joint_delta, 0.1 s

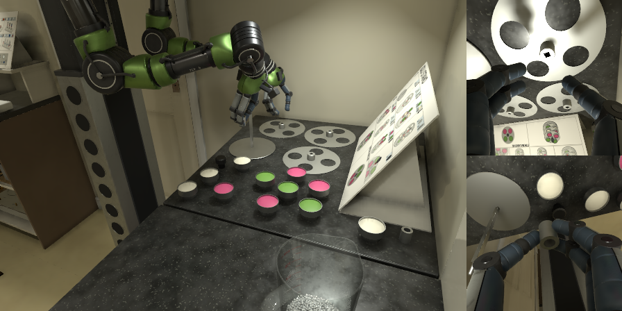R joints -20 6 98 40 -95 133, 416 -10 1020, -31 1 -95, -17 -99 4, 10, tips 0 -12 144, 12 17 146, -12 13 146. L joints 11 -19 107 -24 -50 -115, 433 291 940, 29 -17 -94, 51 86 0, 42, tips 0 30 146, 12 -29 147, -12 -29 147. Torso joints 822. Base. Camera 771 -762 1353, -41 78 -48, 90 43 -7

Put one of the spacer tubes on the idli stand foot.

R424520543471501581490t500513494i500486495m500491497 L500500500500500500499t500500500i500500500m500500500 B500500500
